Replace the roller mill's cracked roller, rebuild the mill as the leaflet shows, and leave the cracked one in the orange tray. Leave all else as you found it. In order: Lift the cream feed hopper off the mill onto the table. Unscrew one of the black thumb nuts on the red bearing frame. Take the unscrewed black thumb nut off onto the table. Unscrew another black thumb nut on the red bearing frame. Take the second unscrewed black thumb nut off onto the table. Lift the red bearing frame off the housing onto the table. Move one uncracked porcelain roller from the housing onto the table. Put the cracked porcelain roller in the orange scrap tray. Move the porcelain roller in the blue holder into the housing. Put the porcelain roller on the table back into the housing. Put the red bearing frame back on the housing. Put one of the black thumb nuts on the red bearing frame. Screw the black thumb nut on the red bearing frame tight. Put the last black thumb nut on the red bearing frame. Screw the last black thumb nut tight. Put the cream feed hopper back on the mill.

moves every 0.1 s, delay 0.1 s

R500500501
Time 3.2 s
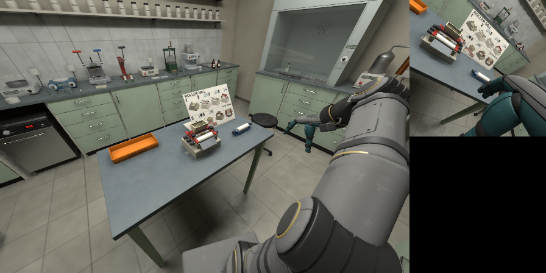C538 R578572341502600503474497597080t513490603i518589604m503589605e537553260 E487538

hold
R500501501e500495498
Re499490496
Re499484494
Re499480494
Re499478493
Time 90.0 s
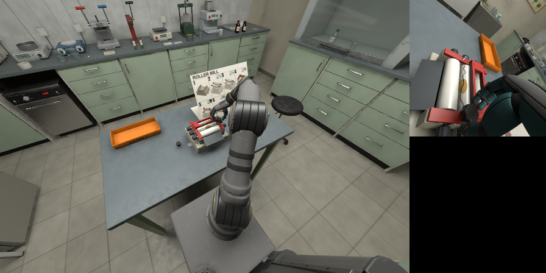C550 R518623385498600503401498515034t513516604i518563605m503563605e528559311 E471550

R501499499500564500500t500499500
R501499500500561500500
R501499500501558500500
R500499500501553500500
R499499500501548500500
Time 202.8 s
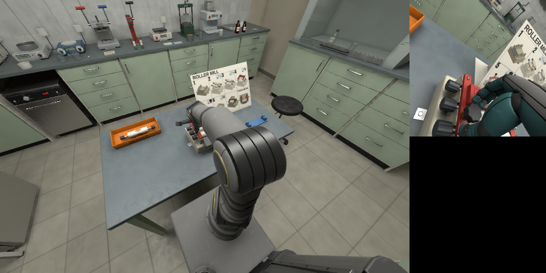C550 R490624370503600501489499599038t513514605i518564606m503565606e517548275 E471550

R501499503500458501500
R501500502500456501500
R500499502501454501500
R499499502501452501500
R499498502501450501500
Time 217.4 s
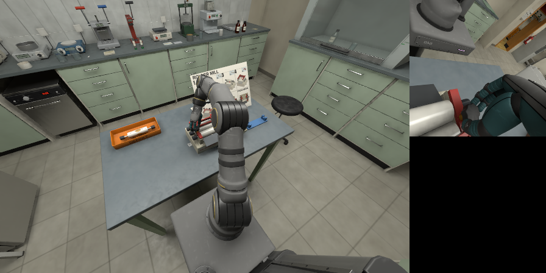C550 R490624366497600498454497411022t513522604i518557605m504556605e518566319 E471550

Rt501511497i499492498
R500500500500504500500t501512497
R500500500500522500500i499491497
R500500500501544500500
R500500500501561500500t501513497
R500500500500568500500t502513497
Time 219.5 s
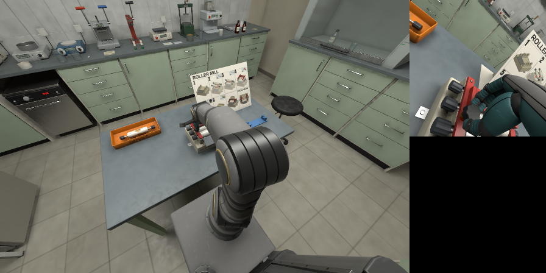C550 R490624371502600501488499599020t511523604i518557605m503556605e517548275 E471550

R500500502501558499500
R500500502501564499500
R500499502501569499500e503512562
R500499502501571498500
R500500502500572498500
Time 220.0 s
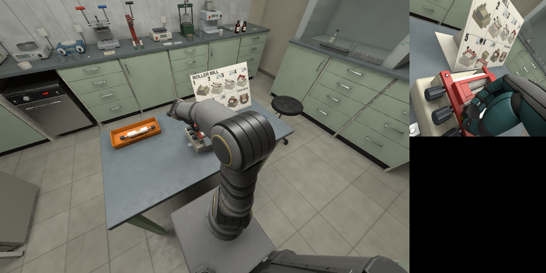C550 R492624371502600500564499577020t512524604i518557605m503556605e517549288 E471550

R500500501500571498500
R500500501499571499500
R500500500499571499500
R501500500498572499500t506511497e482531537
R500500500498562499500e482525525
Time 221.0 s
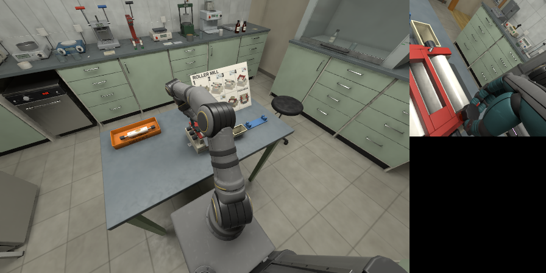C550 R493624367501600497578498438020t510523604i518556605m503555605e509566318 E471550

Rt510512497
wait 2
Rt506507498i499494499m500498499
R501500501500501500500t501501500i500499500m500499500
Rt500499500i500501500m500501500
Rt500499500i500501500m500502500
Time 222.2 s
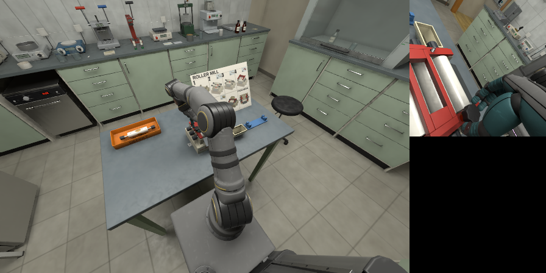C550 R493624367501600497580498440032t511517604i518563605m503562605e509566317 E471550

hold
hold
Rt501499500
R500497500500496500500
R500490500500486500500
R501482501500472500500e498485481
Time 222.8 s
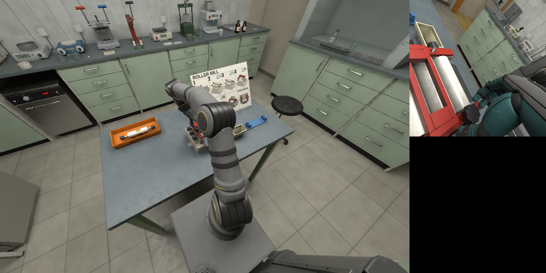C550 R493624367501600497581498442041t513512604i518566605m503566605e509565317 E471550

R504475504500457500500
R512476510500445500500
R527485521500438500500
R542496531500434500500
R551504538500433500500
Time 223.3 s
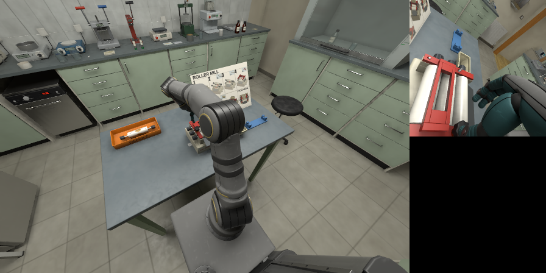C550 R498616373501600498600499504041t513512604i518566605m503566605e511557307 E471550

R554507539501433499500t500501500i499499500
R552508537501434499500
R547508533501436500500
R541507529501440500500
R536505525502445501500
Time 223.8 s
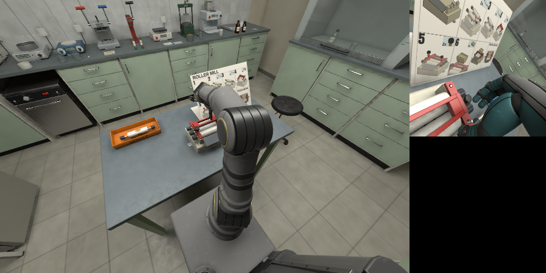C550 R517619390502600499556500583040t513513604i517565605m503566605e520551294 E471550

R532504523502450501500
R530504522502453501500e534507513
R530505523502452501500
R532509524502448501500
R534516526502444502500
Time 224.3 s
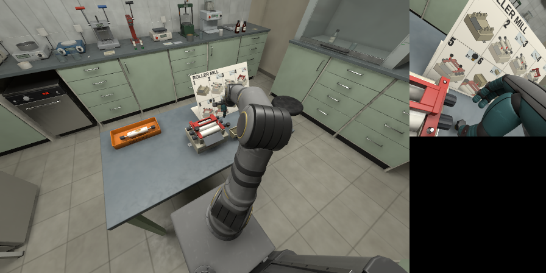C550 R528622399503600500487500599040t513513604i517565605m503566605e530552296 E471550

R533528524502446503500
R526544520502457503500
R517553513502472502500
R507550507501485501500
R502537502
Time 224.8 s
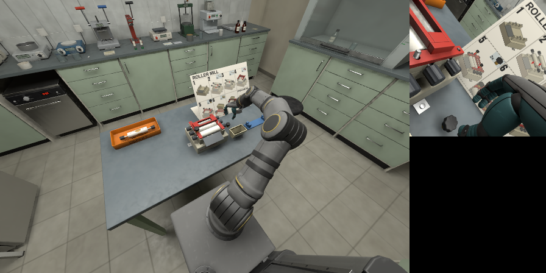C550 R537637406499600503432498573040t513513604i517565605m503566605e554571311 E471550

R500521500
R499509500
hold
hold
hold
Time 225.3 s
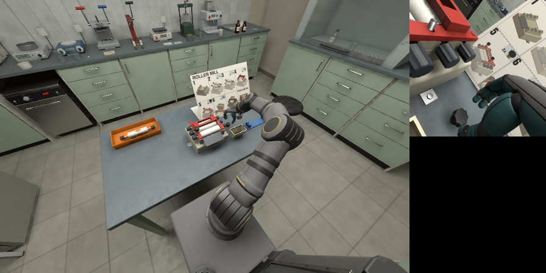C550 R537644406499600503429497571040t513513604i517565605m503566605e557576314 E471550

R499507500
R499513500
R500517500
R500516500
R500513500
R499510500
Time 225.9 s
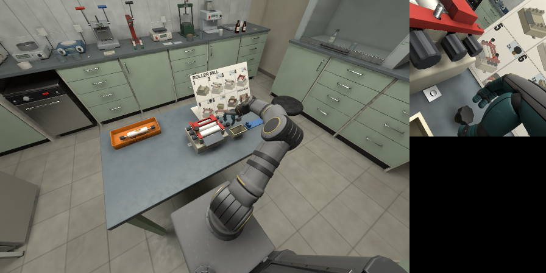C550 R537649406499600503430497571040t513513604i517565605m503566605e558578315 E471550

R499506500501500499500
hold
hold
Rt500503500i500497500m501498500
Rt500508500i500492500m501492500
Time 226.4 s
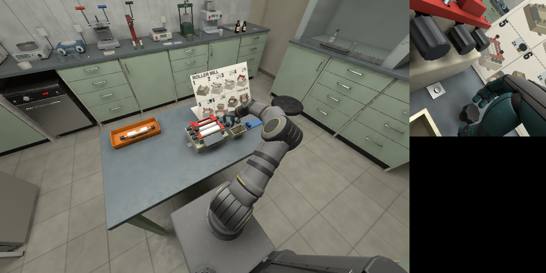C550 R537651406500600504430497571040t513513604i517565605m503566605e558578315 E471550

Rt500512500i500488500m500488500
Rt500505500i500495500m500494500
Rt500504499i500497499m500499499
Rt501508498i500495498m500500499
Rt501513497i500492498m500498499
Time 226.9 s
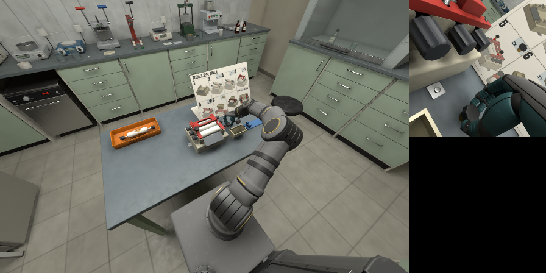C550 R537651406500600504430497571024t513521604i517557605m504557605e558578315 E471550

Rt501511497
Rt501511497i500491498m500497500
Rt501511497i500490497
Rm500497499
Rm500497499
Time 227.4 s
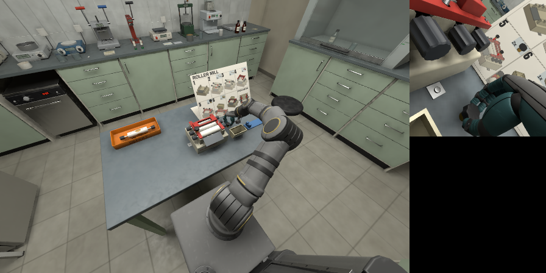C550 R537651406500600504430497571021t513523604i518557605m503556605e558578315 E471550

hold
R500496500
R500488500
R499475500
R498461500
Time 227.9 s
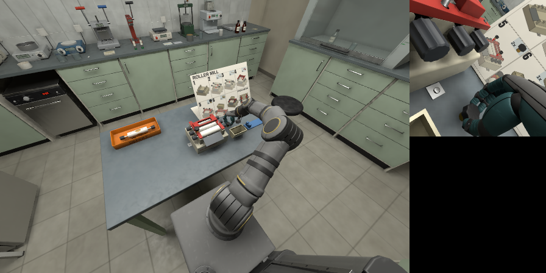C550 R537650406500600504430497571020t512523604i518556605m503556604e558578315 E471550

R495449497500494500500
R491441491500483500500t503511497
R485442484499468500500
R478450476499454500500
R472462471499443500500
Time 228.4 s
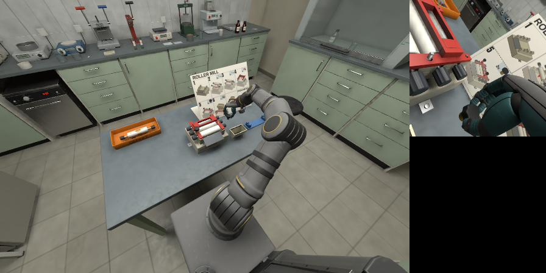C550 R534631403500600504420497559020t513523604i518556605m503556604e555572312 E471550

R470473468500438501500
R469479467500436501500
R470482467499436501500
R475487473499442500500
R484494482499451500500
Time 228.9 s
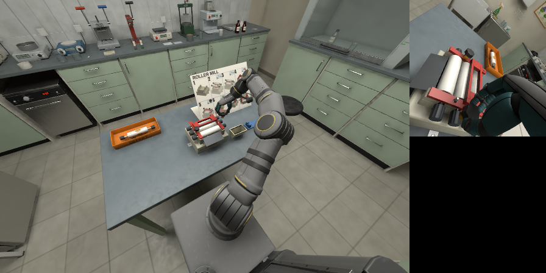C550 R522618389497600503402498480020t514523604i518556605m503555604e551577319 E471550

R492502491499464500500
R496508497
R498509499
hold
hold
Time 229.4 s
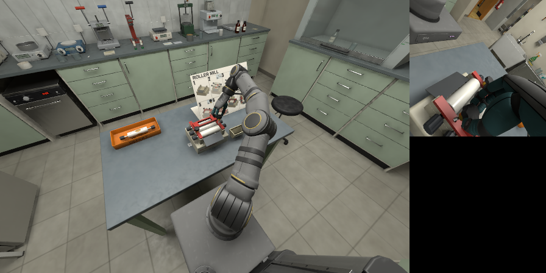C550 R519618383496600500422497437020t514523604i518556605m503555604e545582326 E471550

hold
hold
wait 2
Re493495500
Re488491499
Re484488499
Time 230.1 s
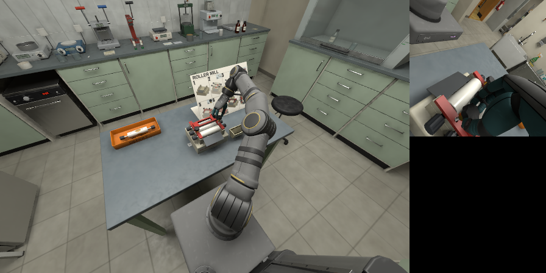C550 R519619383496600500422497437020t514523604i518556605m503555604e545581326 E471550

Re483488500
Re483490500
Re483491500
hold
hold
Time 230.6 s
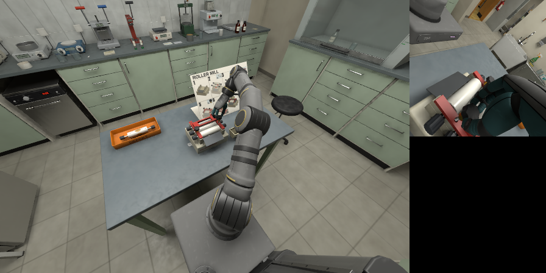C550 R519619383496600500422497437020t514523604i518556605m503555604e538577326 E471550

R500500500
hold
Rt501511497i498490498m501497499
hold
hold
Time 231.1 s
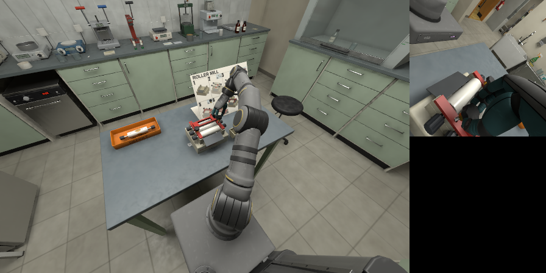C550 R519619383496600500422497437020t514523604i518557605m504555604e536576326 E471550

hold
R500501500500499501500
R500501500499499501500
R500501501499499502500
R500502501
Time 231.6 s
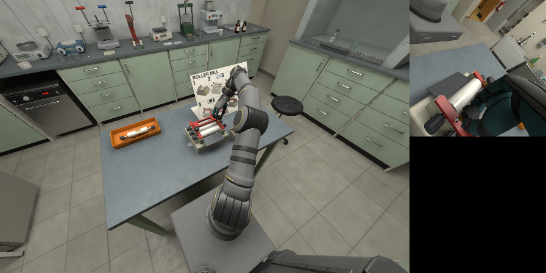C550 R519619383496600500423496436020t514523604i517556605m504555604e537577326 E471550

R500503501
R500504500
R500505500
R500505501
R500505501
